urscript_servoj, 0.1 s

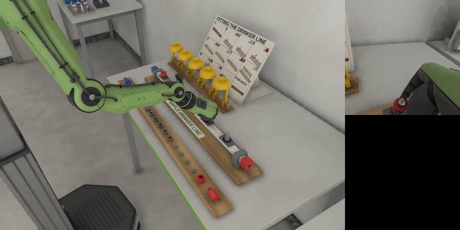R joints 6 19 69 -36 66, 538 -350 98, 33 25 -91, 61 -79 0, 12, tips 16 28 124, 15 65 126, 7 45 63, -10 43 56. Torso joints 937. Base. Camera -48 -939 786, 45 63 -63, 78 -62 -7
servoj([0.1076, 0.3358, 1.2021, -0.6246, 1.1458])
rq_move(223)
set_thumb([0.016, 0.028, 0.124])
set_index([0.015, 0.065, 0.126])
set_middle([0.007, 0.045, 0.063])
set_ring([-0.010, 0.043, 0.056])
set_torso([0.937])
set_base([0.000, 0.000, 0.0000])

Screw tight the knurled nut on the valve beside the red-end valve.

servoj([0.0925, 0.3388, 1.2013, -0.5812, 1.2009])
rq_move(255)
set_thumb([0.018, 0.035, 0.122])
set_index([0.016, 0.057, 0.124])
set_middle([0.007, 0.045, 0.064])
set_ring([-0.010, 0.043, 0.057])
set_base([0.000, 0.000, -0.0006])
